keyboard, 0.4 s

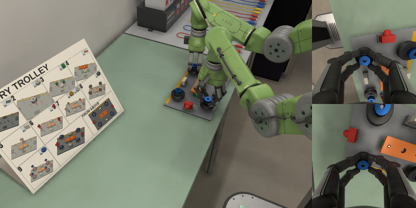R 166 732 996, 0 100 0, -14 0 -99, 19, tips 19 -18 147, 18 18 147, -18 18 147, -18 -18 146. L 198 732 787, 0 100 0, -81 0 59, 20, tips 18 18 147, 18 -18 147, -18 -18 147, -18 17 147. Base. Camera 785, 0 69 72, 100 0 0

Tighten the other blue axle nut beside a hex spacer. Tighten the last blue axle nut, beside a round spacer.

R> d1 f1 q51 x1 L> w1 q52
